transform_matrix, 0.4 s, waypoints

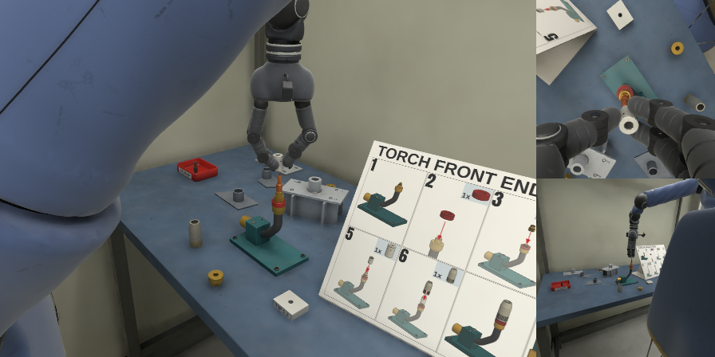R 589 56 225, 0 0 -100, -84 55 0, 7, tips 0 -16 176, 15 11 177, -15 15 178. Camera 177 -515 495, 51 76 -41, 83 -55 2
matrix: -0.548 -0.836 -0.001 0.589 -0.836 0.548 0.002 0.056 -0.001 0.002 -1.000 0.225; gripper: 0.007; thumb: 0.000 -0.016 0.176; index: 0.015 0.011 0.177; middle: -0.015 0.015 0.178

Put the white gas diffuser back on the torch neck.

matrix: -0.549 -0.836 0.000 0.591 -0.836 0.549 -0.005 0.050 0.004 -0.003 -1.000 0.223; gripper: 0.000; thumb: 0.000 -0.009 0.174; index: 0.015 0.008 0.176; middle: -0.015 0.008 0.176
